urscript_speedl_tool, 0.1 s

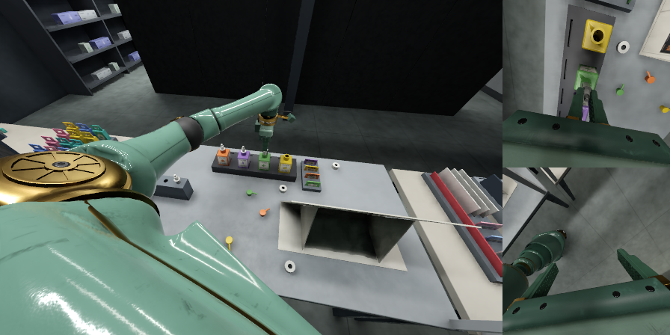R 549 196 -329, 0 100 0, 77 0 -63, 110. L 59 468 527, -1 100 0, -17 0 -99, 12. Base. Head 39 49. Camera 635, 0 75 66, 100 0 0

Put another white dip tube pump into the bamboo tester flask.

speedl(in_tool([0.000, 0.000, 0.000, 0.00, 0.00, 0.00]), a=5) # right
rq_move(0) # right
speedl(in_tool([0.001, 0.000, 0.076, 0.00, 0.00, 0.00]), a=5) # left
rq_move(255) # left
set_base([0.000, 0.000, 0.00])
set_head([0.00, 0.00])
